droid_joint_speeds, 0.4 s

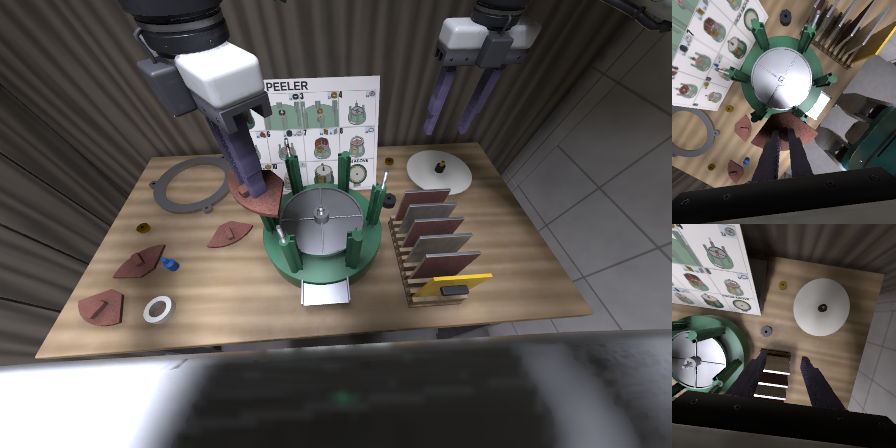R joints 105 36 -92 71 -81 100 -146, 555 -253 258, 0 0 -100, 2 -100 0, 62. L joints 110 32 -84 108 112 -100 32, 377 106 294, -1 0 -100, -73 -68 0, 15. Torso joints 332. Base. Head -3 56. Camera 141 -4 529, 56 -3 -83, -5 -100 0

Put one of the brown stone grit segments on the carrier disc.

[0.00, 0.00, 0.00, 0.00, 0.00, 0.00, 0.00, 0.52, -0.13, -0.34, -0.10, -0.28, -0.19, 0.12, 0.08, 1.00, 0.000, 0.000, 0.000, 0.000, 0.00, 0.00]
